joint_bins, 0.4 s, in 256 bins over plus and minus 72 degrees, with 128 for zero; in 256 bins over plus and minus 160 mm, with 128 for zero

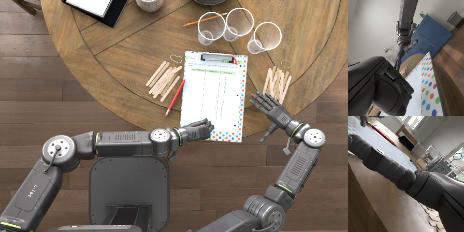R joints 18 63 -10 43 124 -78 -96, 448 -559 -10, 23 25 -94, 65 68 34, 81, tips 104 9 31, 23 120 83, 4 128 85, -15 122 82, -33 104 71. L joints 59 -13 -95 73 -158 22 -151, 393 -347 25, 27 -46 -85, -6 87 -49, 0, tips 18 -37 67, 14 -40 105, 5 -37 62, -8 -34 55, -19 -33 50. Torso joints 624. Camera 432 -194 988, 0 -4 -100, 0 -100 4

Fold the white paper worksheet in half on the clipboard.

129 127 128 127 127 127 128 255 128 128 128 128 128 128 128 128 128 128 128 128 128 128 128 126 128 128 126 127 126 127 0 128 128 128 128 128 128 128 128 128 128 128 128 128 128 128 128
